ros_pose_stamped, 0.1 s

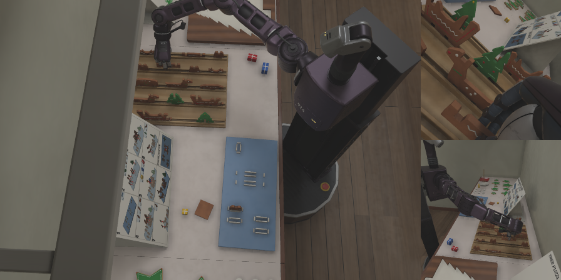R 326 -546 74, 0 0 -100, 62 79 0, 6, tips 13 29 105, 20 47 105, 5 47 105, -8 34 52, -18 33 47. Base. Camera 731 258 1485, -23 -29 -93, -80 60 0
pose: {position: {x: 0.3259, y: -0.5460, z: 0.0743}, orientation: {x: 0.328, y: 0.945, z: 0.001, w: 0.001}}
gripper: {position: 0.0057}
thumb: {thumb_x: 0.0127, thumb_y: 0.0287, thumb_z: 0.1046}
index: {index_x: 0.0200, index_y: 0.0473, index_z: 0.1055}
middle: {middle_x: 0.0054, middle_y: 0.0467, middle_z: 0.1054}
ring: {ring_x: -0.0080, ring_y: 0.0343, ring_z: 0.0519}
little: {little_x: -0.0181, little_y: 0.0332, little_z: 0.0468}
base: {forward: 0.0000, left: 0.0000, turn_left: 0.000}

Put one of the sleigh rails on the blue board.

pose: {position: {x: 0.3351, y: -0.5123, z: 0.0977}, orientation: {x: 0.328, y: 0.945, z: 0.002, w: 0.002}}
gripper: {position: 0.0019}
thumb: {thumb_x: 0.0127, thumb_y: 0.0311, thumb_z: 0.1038}
index: {index_x: 0.0198, index_y: 0.0459, index_z: 0.1052}
middle: {middle_x: 0.0052, middle_y: 0.0451, middle_z: 0.1046}
ring: {ring_x: -0.0080, ring_y: 0.0342, ring_z: 0.0530}
little: {little_x: -0.0180, little_y: 0.0328, little_z: 0.0479}
